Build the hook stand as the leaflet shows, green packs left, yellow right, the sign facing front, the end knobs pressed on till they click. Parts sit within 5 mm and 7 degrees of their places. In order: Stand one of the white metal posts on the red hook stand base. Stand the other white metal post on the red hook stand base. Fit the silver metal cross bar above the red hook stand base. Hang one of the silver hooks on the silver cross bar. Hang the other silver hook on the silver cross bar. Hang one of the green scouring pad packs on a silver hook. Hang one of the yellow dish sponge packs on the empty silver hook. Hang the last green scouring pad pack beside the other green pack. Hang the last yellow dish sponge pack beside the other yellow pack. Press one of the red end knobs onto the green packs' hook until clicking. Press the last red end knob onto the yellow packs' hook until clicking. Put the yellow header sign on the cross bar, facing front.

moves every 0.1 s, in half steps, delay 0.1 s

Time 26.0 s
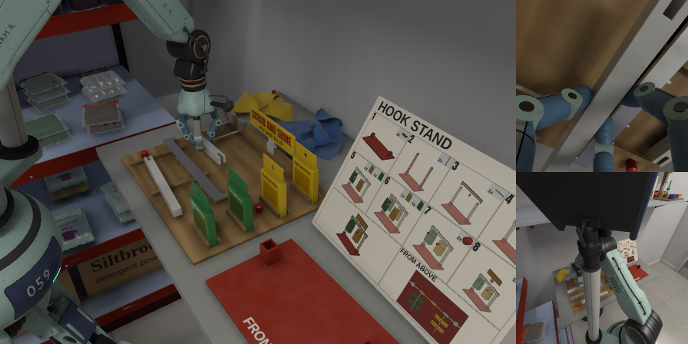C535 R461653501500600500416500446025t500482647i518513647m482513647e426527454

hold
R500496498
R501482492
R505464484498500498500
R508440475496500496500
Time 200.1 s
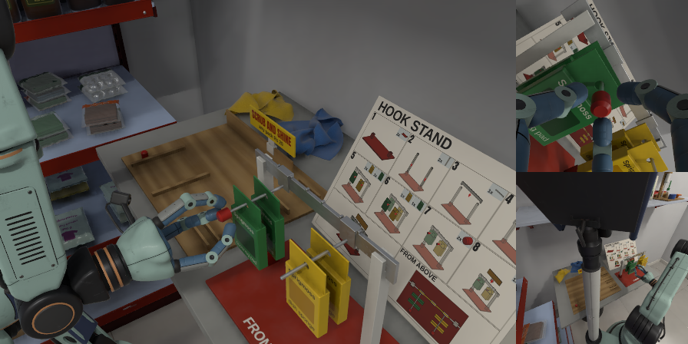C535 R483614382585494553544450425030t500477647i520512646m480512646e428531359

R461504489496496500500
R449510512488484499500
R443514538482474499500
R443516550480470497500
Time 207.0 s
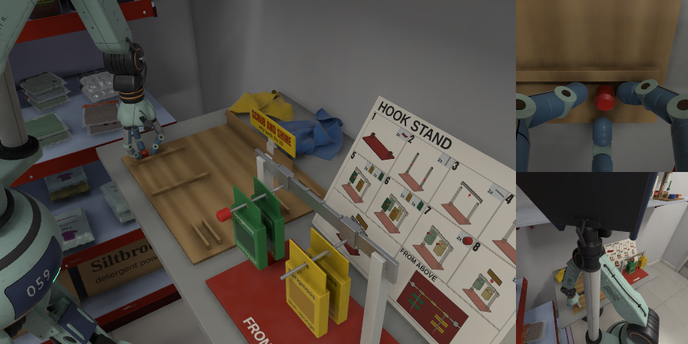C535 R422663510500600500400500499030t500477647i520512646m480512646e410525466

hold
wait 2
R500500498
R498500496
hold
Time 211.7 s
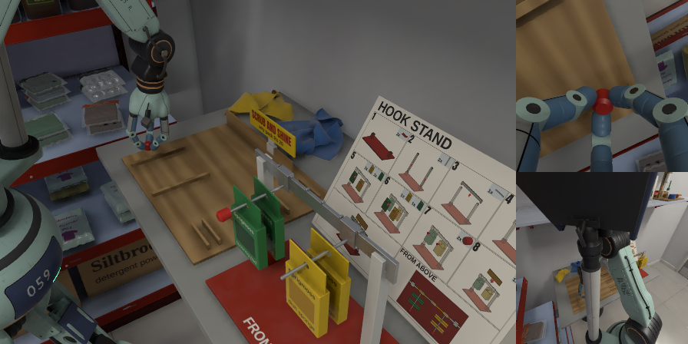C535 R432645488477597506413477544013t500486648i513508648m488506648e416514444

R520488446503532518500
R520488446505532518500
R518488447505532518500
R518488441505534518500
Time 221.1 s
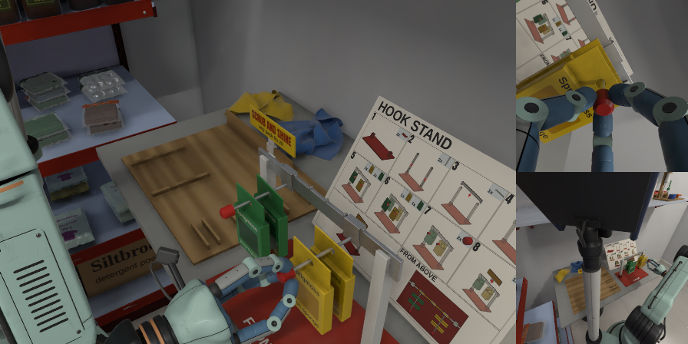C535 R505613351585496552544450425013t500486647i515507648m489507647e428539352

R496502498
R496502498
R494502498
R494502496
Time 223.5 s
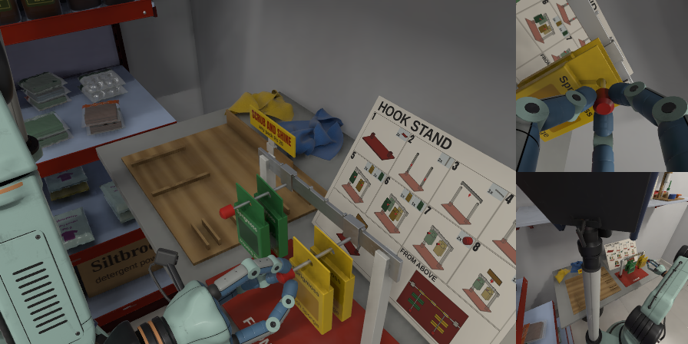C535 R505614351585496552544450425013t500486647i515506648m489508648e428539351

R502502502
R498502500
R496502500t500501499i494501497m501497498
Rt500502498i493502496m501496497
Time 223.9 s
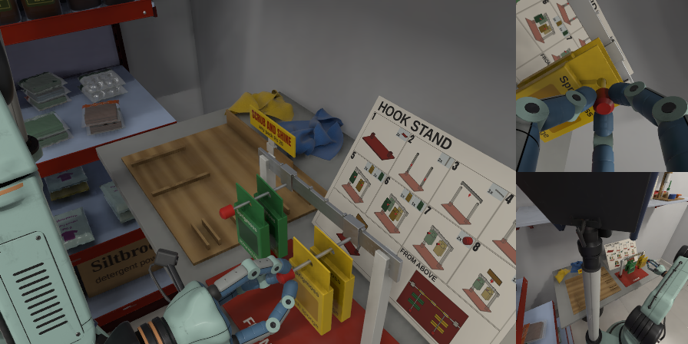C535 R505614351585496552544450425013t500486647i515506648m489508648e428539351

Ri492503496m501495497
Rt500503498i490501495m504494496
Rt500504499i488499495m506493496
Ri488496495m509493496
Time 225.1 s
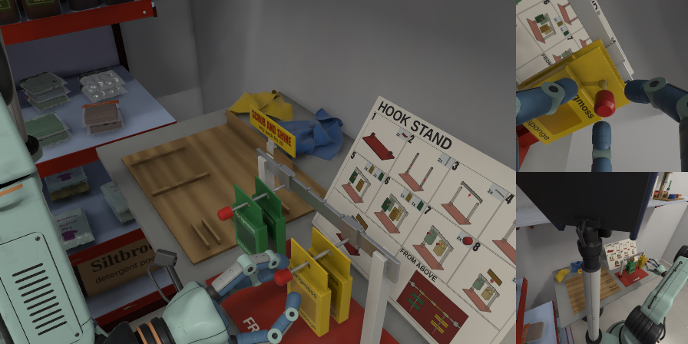C535 R504614351585496552544450425045t500468646i526516646m475514646e428539351

hold
hold
hold
R492500495
R483500489
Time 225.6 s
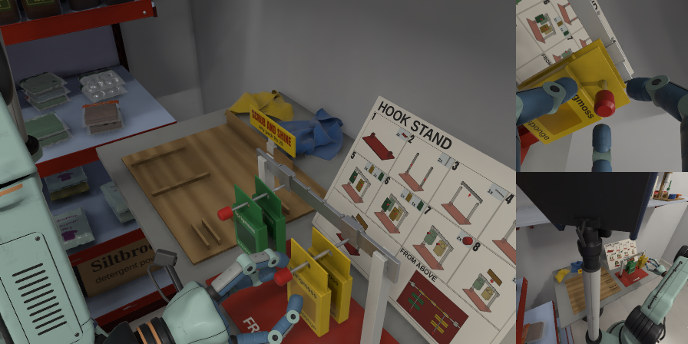C535 R504614351585496552544450425047t500468647i527516646m473516646e428539351

R471498486
R457496487498498504500
R438482502491492513500
R425466521485486519500
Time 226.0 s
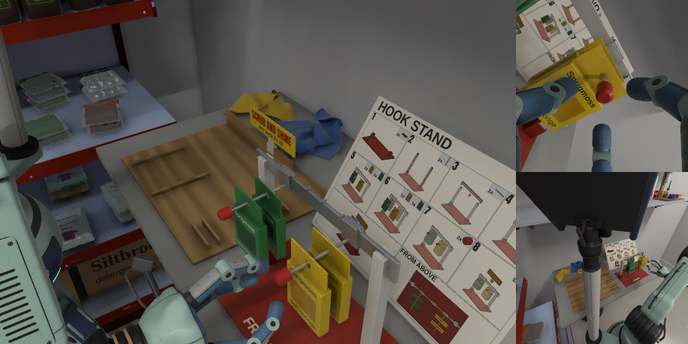C535 R497614348585499553546450426047t500468647i527516646m472516646e425538349

R427456539482480523500
R437456550480478523500
R454460557480476523500
R468464564479474521500
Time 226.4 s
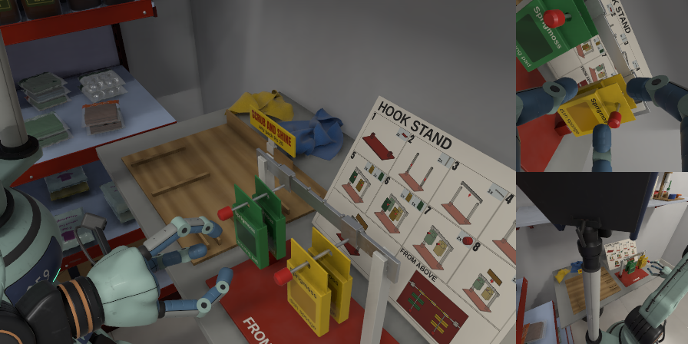C535 R482605357576520562563450440047t500468647i527516646m473516646e414521358

R481466570479472519500
R489468575479472519500
R495468579479472517500
R500466582479472517500
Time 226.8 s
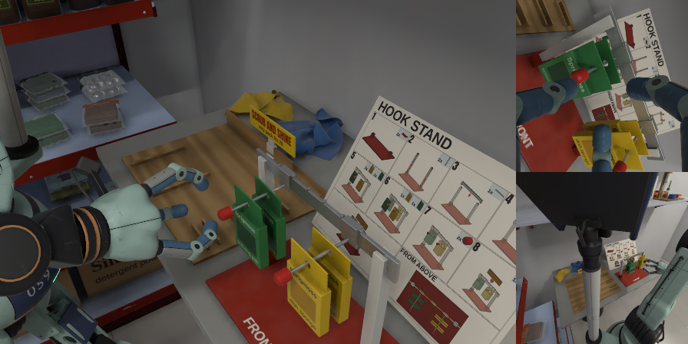C535 R477598375556542571581453465047t500468647i527516646m473516646e407507377

R506472584479474517500
R510476586479474517500
R512480589479474516500
R515482595477476516500
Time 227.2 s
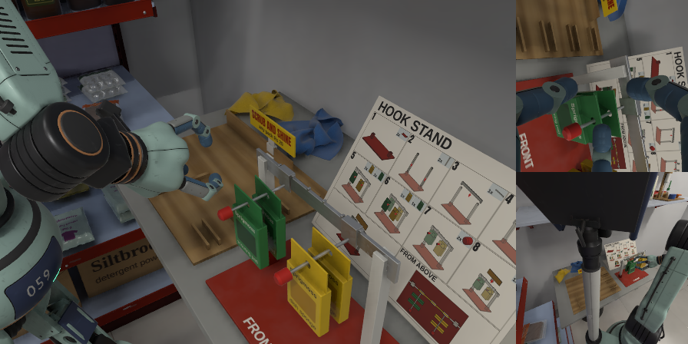C535 R478594391538558572590459485047t500468647i527516646m473516646e404502388

R519486603475478514500
R521490603475480512500
R523494603475482512500
R523498605475482510500
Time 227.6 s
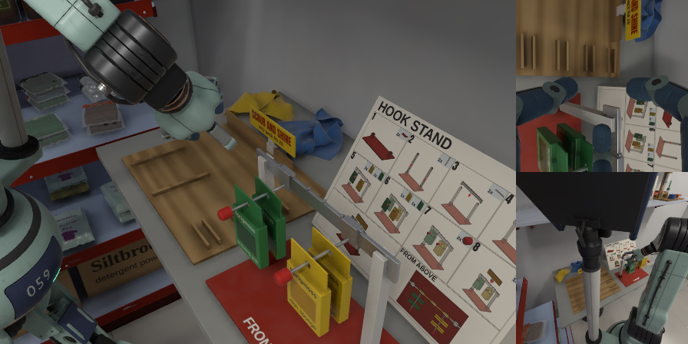C535 R482592416518576563595469510047t500468647i527516646m473516646e400499400

R523506603476484508500
R525514600476486506500
R529520596478488504500
R531526598480488503500
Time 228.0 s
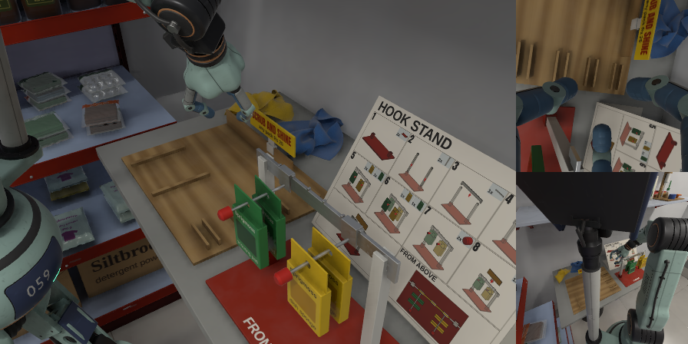C535 R487595438508587549594477525047t500468647i527516646m473516646e405501405

R527528594480490501500
R523530595482490499500
R525534595482488499500
R529540596480488499500
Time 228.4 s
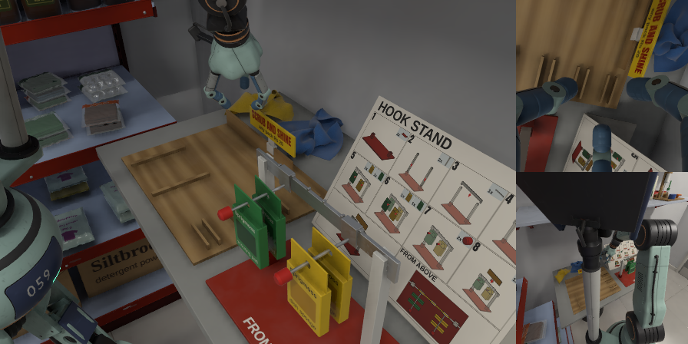C535 R492600455504593538592482535047t500468647i527516646m473516646e412504411

R533542596482490499500
R531544596482490497500
R531546592480492497500
R530546590478492496500
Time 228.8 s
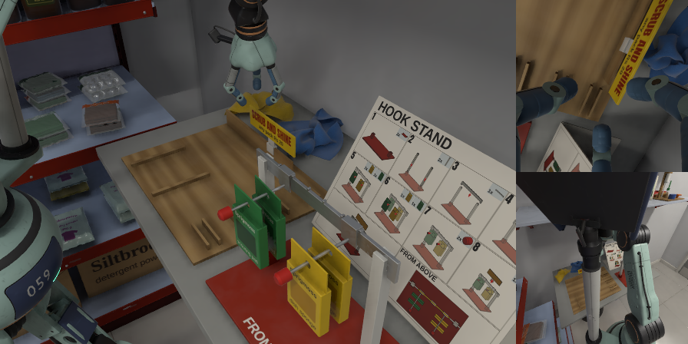C535 R499610476501597523589488545047t500468647i527516646m473516646e425513424

R530552586477494494500
R528556580477494494500
R520554561483496493500
R513546537490498495500
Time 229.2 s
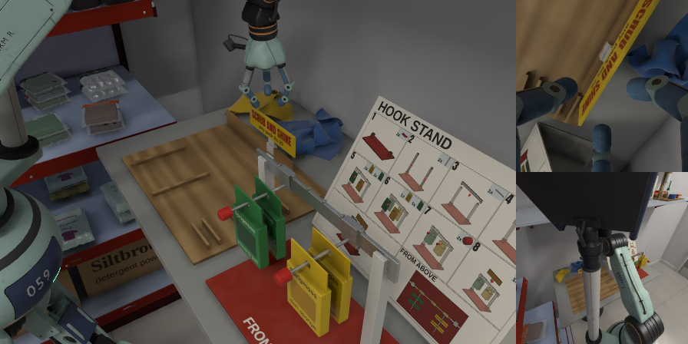C535 R505623495504600505586494551047t500468647i527516646m473516646e436530444

R507536518
R504528504
R502516500500500498500
R500510500
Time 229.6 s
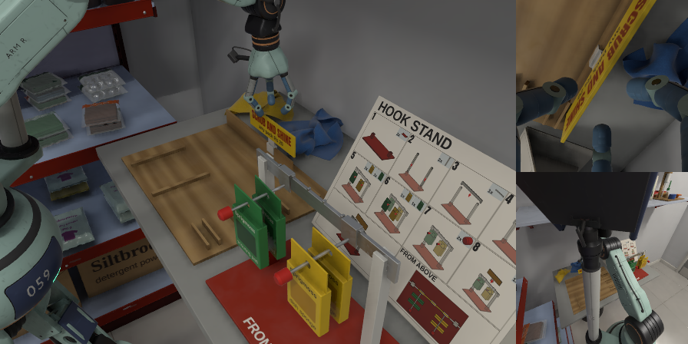C535 R507629497506600503586494551047t500468647i527516646m473516646e438534447

hold
R500502500
hold
hold
R500512500502500500500
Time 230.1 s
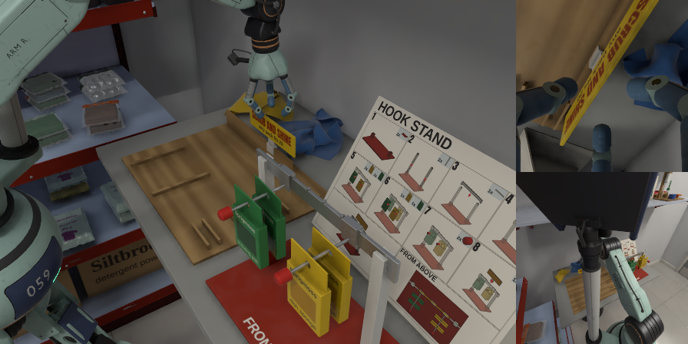C535 R507629497506600503586493551047t500468647i527516646m473516646e438534447

R498526502502500498500
R496538502502500498500
R496544502
R498542500
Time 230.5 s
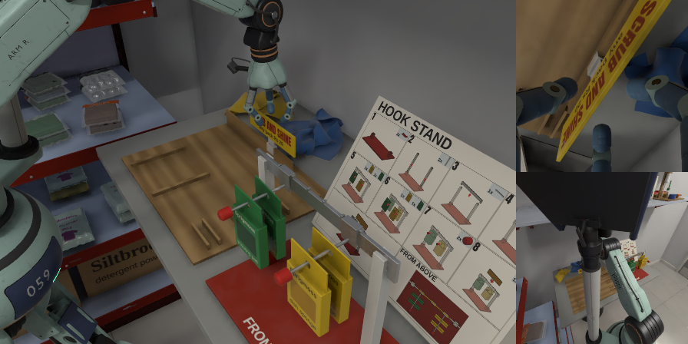C535 R506636497507600504586492551047t500468647i527516646m473516646e439535447

R498538498
R498530498
R500520498
R502512498
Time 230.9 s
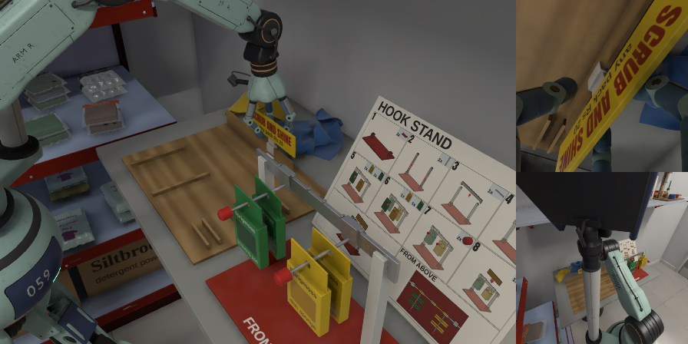C535 R506643497507600504586492551047t500468647i527516646m473516646e440538448

hold
R500502500
hold
hold
Rt500509500i495497501m505497501
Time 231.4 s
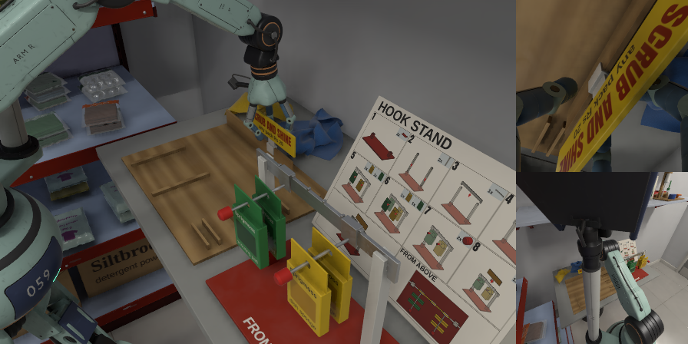C535 R506644497507600504586492551047t500468647i527516646m473516646e441539449

Rt500506502i496497501
Rt500506502i496497501
Rt500506502i495497501m505497501
Rt500507501m505497501
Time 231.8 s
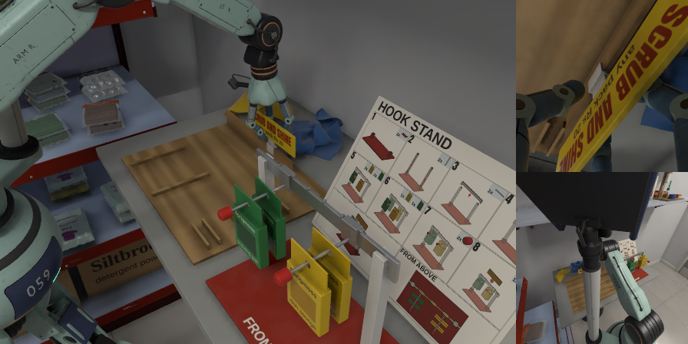C535 R506644497507600504586492551034t500477649i523513648m478513648e441539449

Rt500509500i495498501m505497501
Rt500511498i495497501m505497501
Rt500510497i495497500m505497500
Ri494497500m506497500
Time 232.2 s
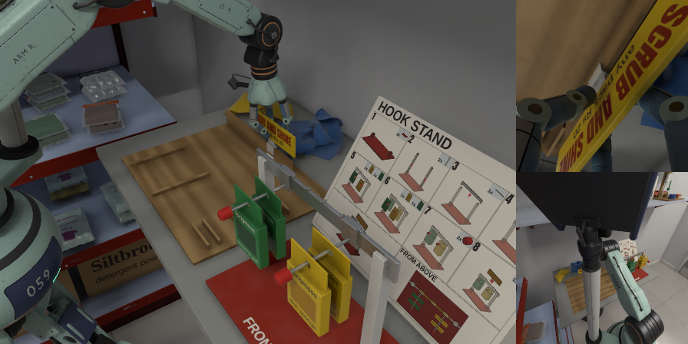C535 R506644497507600504586492551017t500489648i517510649m484509649e441539449

Rt500503499i493496499m507496498
Rt500504499i494496499m507496498
Rt500505498i493495497m508494497
Rt500507498i492493497m507494497
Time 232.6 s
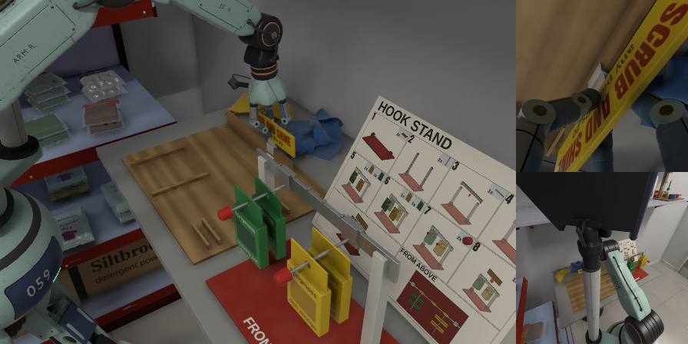C535 R506644497507600504586492551009t500490647i512508649m489508648e441539449

Rt500509497m506493497
R502502500t500510495i496494497m504494497
R502500500t500511494i497495498
hold
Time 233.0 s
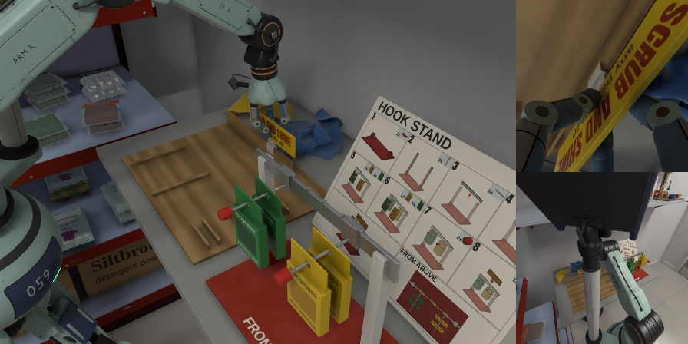C535 R506644497507600504586492551006t500491648i510507649m490507648e441539449

R500496500
R500492500
R500490502
R500490502
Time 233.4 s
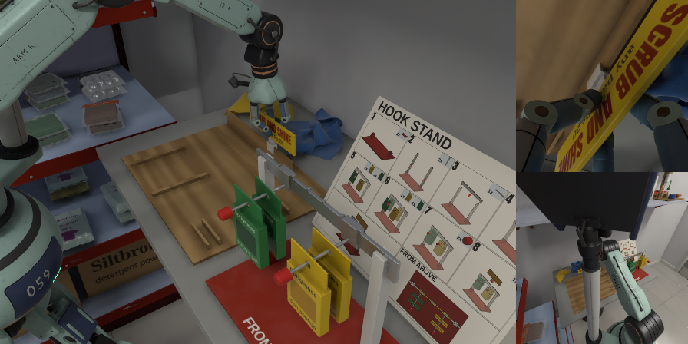C535 R506643497507600504586492551006t500492647i510508649m490508648e441539448

R500488502
R500484502
R500482500
R500482498
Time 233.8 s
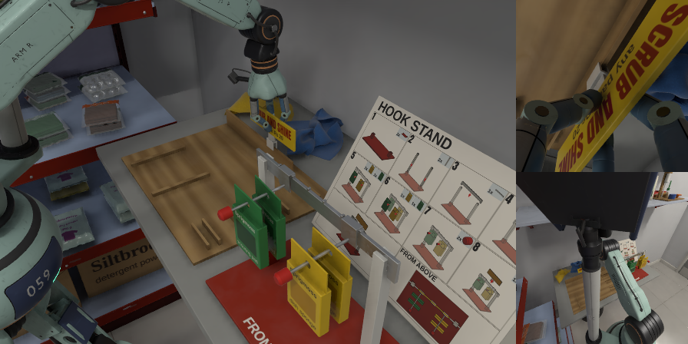C535 R506640497507600504586492551006t500492647i510508649m490508648e440538448

R500482498
R500484500
R500488500
R502490500
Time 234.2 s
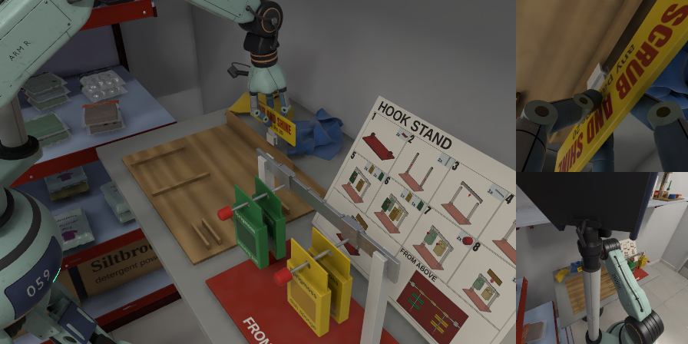C535 R506637497507600504586492551006t500492647i510508649m490508648e439536448

hold
hold
hold
R489488491
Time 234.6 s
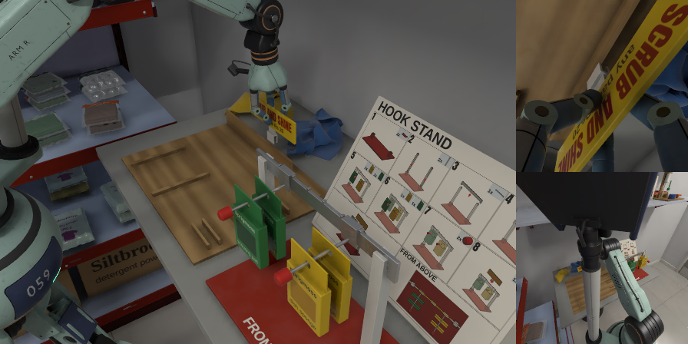C535 R506636497507600504586492551006t500492647i510508649m490508648e439536447

R477474480
R463458462
R454446447
R453442437500498500500
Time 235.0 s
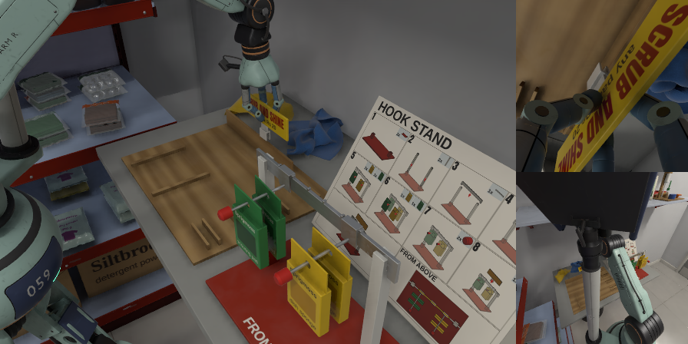C535 R501629491508600504586491551006t500492647i510508649m490508648e435529443

R455444435
R455444437502498502500
R456444439
R455446437
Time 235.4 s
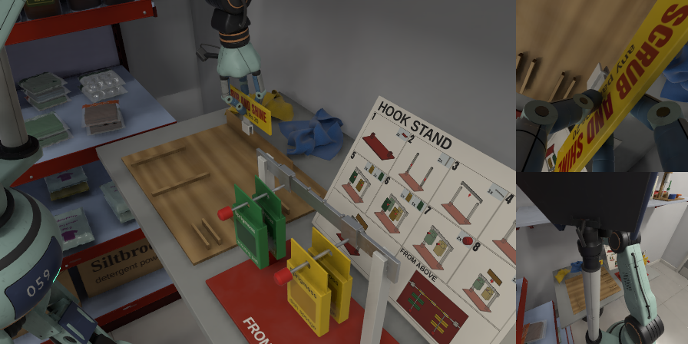C535 R491617477508599506585490552006t500492647i510508649m490508648e424514432

R457450435500498502500
R463450432
R469450428
R475450424
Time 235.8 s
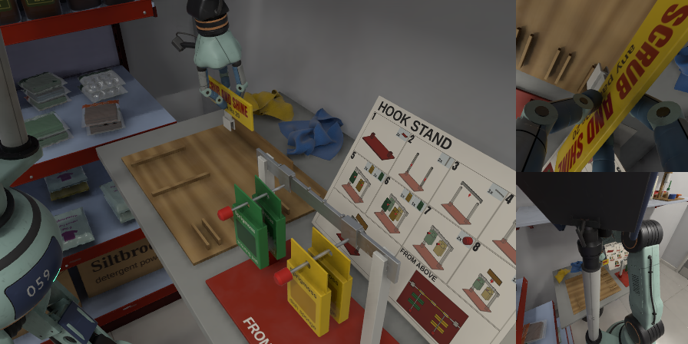C535 R482606463508599507584490553006t500492647i510508649m490508648e412505421

R479452425
R481446423
R485444423
R497454422
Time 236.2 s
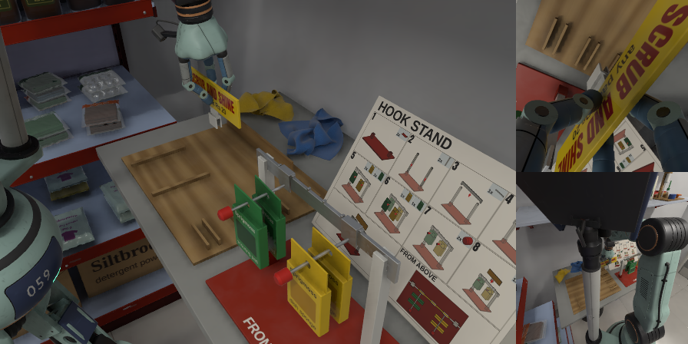C535 R477595446508599507584490553006t500492647i510508649m491508648e400499412

R512464419
R528476418
R538486419
R543490421
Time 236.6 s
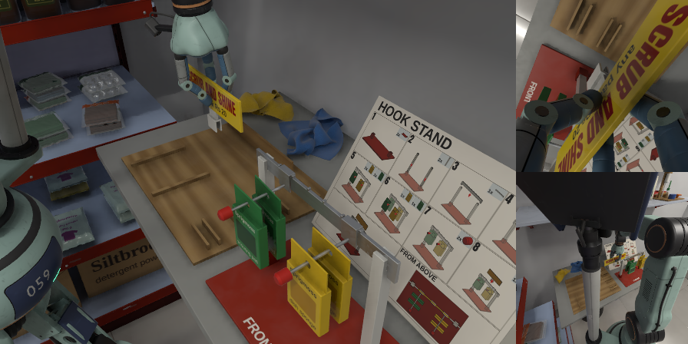C535 R481588429507599507584490553006t500492647i510508649m491508648e395497407

R545492421
R548496418
R553498420
R555500422
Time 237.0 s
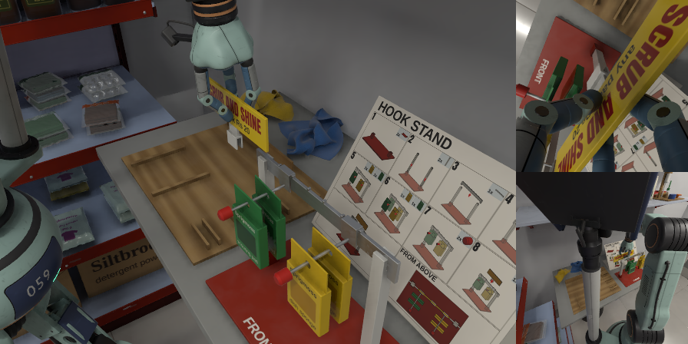C535 R492586409507600507584490553006t500492647i510508649m491508648e404500405

R555502424
R555502424
R555500428
R559500432
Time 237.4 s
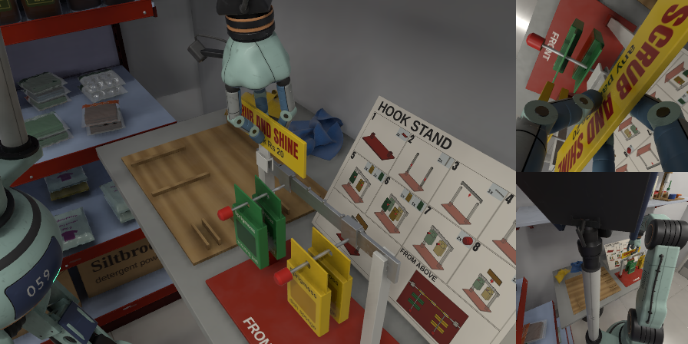C535 R504586393507600507584491553006t500492647i510508649m491508648e416506400

R564500435
R557504454
R544506473
R529504488
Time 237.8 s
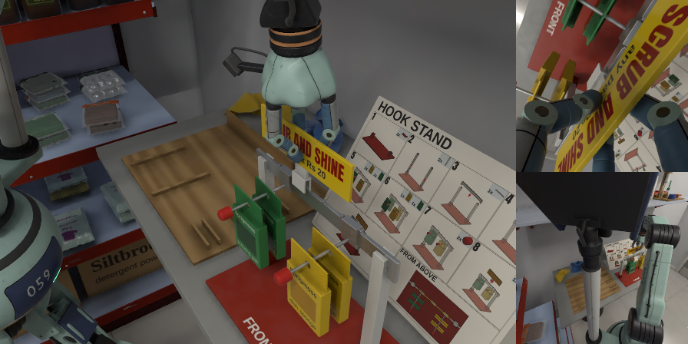C535 R517587383507600507584491553006t500492647i510508649m491508648e428514396

R520504497
R512506501
R506504502
R502502502
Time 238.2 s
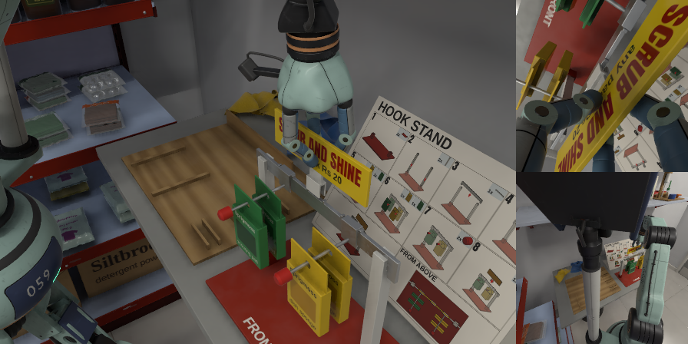C535 R520588382507600507584491553006t500492647i510508649m491508648e430516395

hold
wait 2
R500504500502498500500
R500508500
hold
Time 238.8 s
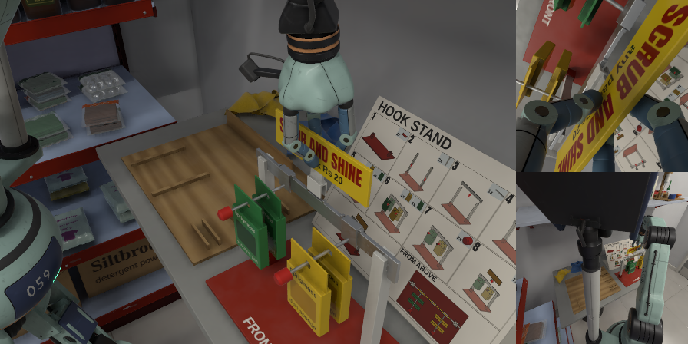C535 R520588382507600507584490553006t500492647i510508649m491508648e430516395

hold
hold
R500502504
R500504504
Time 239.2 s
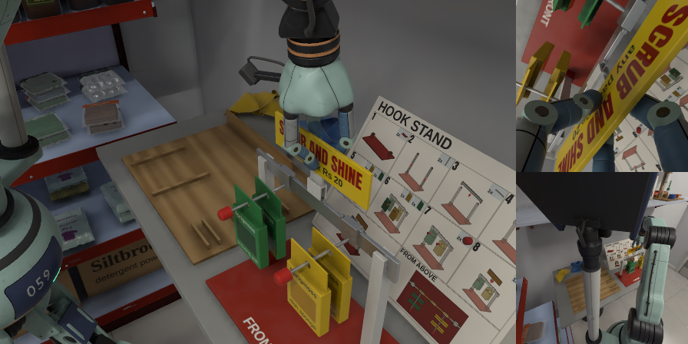C535 R520589382507599507584490554006t500492647i510508649m491508648e430516395

R500504504
hold
R500500500
hold
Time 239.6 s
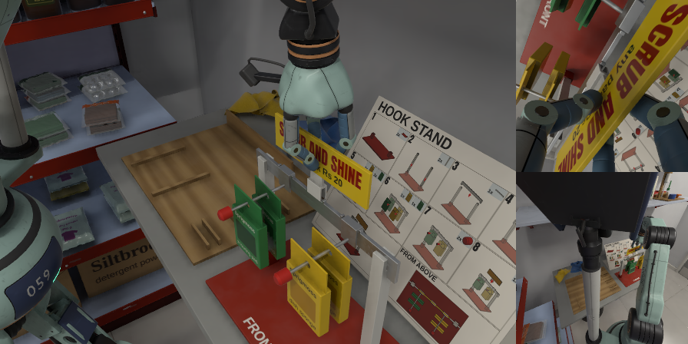C535 R520590383507599507584490554006t500492647i510508649m491508648e431516396

hold
R500502498
hold
R500504498
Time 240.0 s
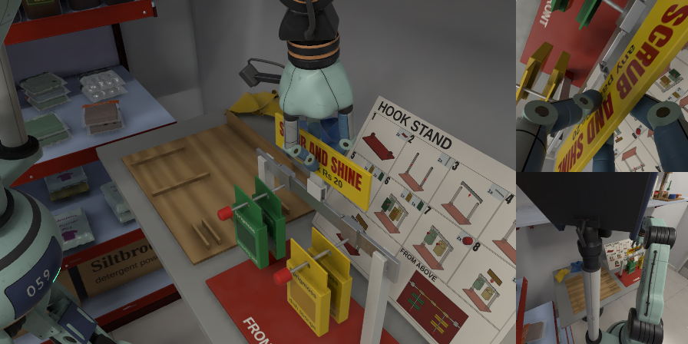C535 R520590383507599507584490554006t500492647i510508649m491508648e431516395

R500504500
R500504500
R500504500
R500504500
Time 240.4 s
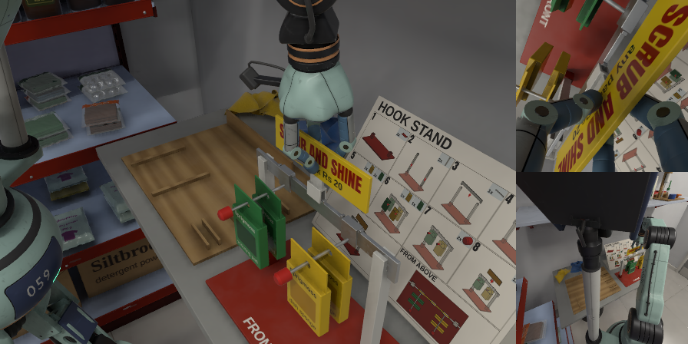C535 R520591383507599507584490554006t500492647i510508649m491508648e431516395

hold
hold
hold
R500504500
R502508500
